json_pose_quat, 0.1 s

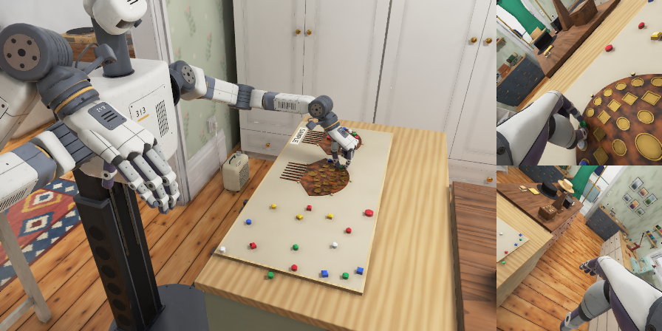R 400 -400 442, 0 0 -100, 100 0 0, 96, tips 15 -12 123, 21 106 124, 4 106 125, -13 107 122, -28 104 102. L 577 436 37, 0 0 -100, -97 26 0, 4, tips 15 -33 124, 16 -59 125, 7 -45 62, -10 -43 56, -22 -41 51. Base. Camera 738 -768 759, -34 78 -52, 92 38 -4
{"right": {"position": [0.400, -0.400, 0.442], "rotation": [0.000, -0.708, -0.707, 0.000], "gripper": 0.096, "thumb": [0.015, -0.012, 0.123], "index": [0.021, 0.106, 0.124], "middle": [0.004, 0.106, 0.125], "ring": [-0.013, 0.107, 0.122], "little": [-0.028, 0.104, 0.102]}, "left": {"position": [0.577, 0.436, 0.037], "rotation": [0.000, -0.609, 0.793, -0.002], "gripper": 0.004, "thumb": [0.015, -0.033, 0.124], "index": [0.016, -0.059, 0.125], "middle": [0.007, -0.045, 0.062], "ring": [-0.010, -0.043, 0.056], "little": [-0.022, -0.041, 0.051]}, "base": [0.000, 0.000, 0.000]}

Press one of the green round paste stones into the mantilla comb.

{"left": {"position": [0.577, 0.436, 0.031], "gripper": 0.000, "thumb": [0.017, -0.047, 0.120], "index": [0.018, -0.046, 0.121], "ring": [-0.011, -0.042, 0.056], "little": [-0.021, -0.041, 0.051]}}
